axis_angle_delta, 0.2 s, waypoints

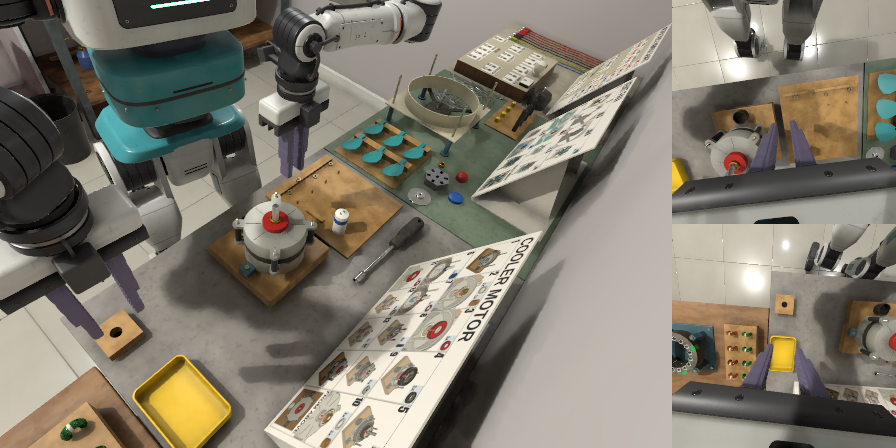R 522 -287 200, 0 0 -100, -13 99 0, 39. L 357 90 134, 1 0 -100, -20 98 0, 22. Base. Camera 815 -254 654, -43 48 -76, 62 77 13

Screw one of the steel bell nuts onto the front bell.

right position: 0.0 0.0 0.0; rotation: -0.97 -0.23 -0.01 0.1
left position: -2.9 3.1 -3.0; rotation: 0.37 0.93 -0.02 0.4
base: 0.0 0.0 0.0
